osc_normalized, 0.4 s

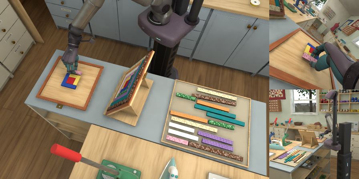R 610 -156 916, 26 14 -96, 84 46 29, 16, tips 15 30 124, 24 61 125, 6 61 125, -10 43 56, -22 42 51. Base. Camera 819 525 1894, -33 -31 -89, -70 72 1

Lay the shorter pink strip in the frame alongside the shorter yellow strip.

[0.026, 0.014, -0.006, 0.000, 0.000, 0.000, 0.96, 0.001, -0.014, 0.004, -0.001, 0.011, 0.003, 0.001, 0.011, 0.002, 0.000, 0.000, 0.000, 0.000, 0.000, 0.000, 0.000, 0.000, 0.000]
